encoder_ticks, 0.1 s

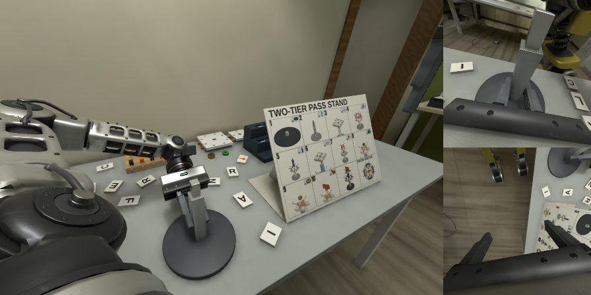R joints 124 4 -79 63 -63 115 -111, 403 10 1104, 0 0 -100, 0 100 0, 110. L joints 48 100 -73 111 154 -82 -114, 236 298 826, -25 -87 -42, -96 27 0, 25. Torso joints 256. Base. Head 48 29. Camera 100 67 1156, 58 65 -48, 74 -67 0
3461,2091,1151,2766,1331,3361,785,110,2600,3185,1217,3312,3796,1110,751,25,256,0,0,2048,2595,2378

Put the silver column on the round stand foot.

3462,2091,1152,2765,1332,3362,784,110,2602,3189,1220,3318,3796,1110,758,15,256,0,0,2048,2595,2379
